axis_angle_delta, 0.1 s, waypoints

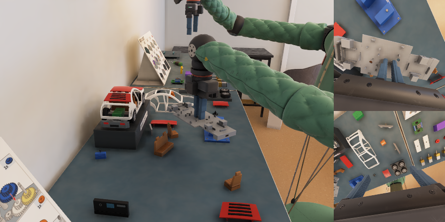R 739 -36 1187, 0 0 -100, 0 -100 0, 110. L 581 483 984, 0 1 -100, -76 64 0, 12. Camera 419 1312 1336, 29 -88 -38, -95 -32 1

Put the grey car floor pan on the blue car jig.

right position: 0.0 0.0 0.1; rotation: 0.72 -0.69 -0.07 0.1
left position: -1.7 -6.5 0.1; rotation: -0.03 0.00 -1.00 17.1; gripper: 0.0
